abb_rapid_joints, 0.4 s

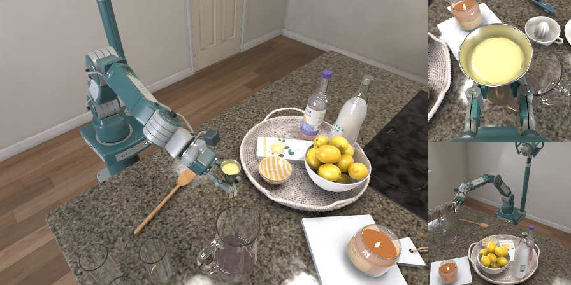R joints 8 35 61 -135 -32 -52, 785 -32 278, 85 26 -46, 29 -96 0, 21. Base. Camera 1030 -324 776, -52 50 -70, 70 71 -1
MoveAbsJ [8.1,35.0,60.7,-134.7,-32.0,-52.5], vmax, fine, tool0;
g_MoveTo 20.8;
Set_base [0.0,0.0,0.0];

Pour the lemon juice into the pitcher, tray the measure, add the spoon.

MoveAbsJ [7.9,43.3,46.9,-140.1,-35.8,-45.8], vmax, fine, tool0;
g_MoveTo 15.0;
Set_base [0.1,-0.1,0.0];
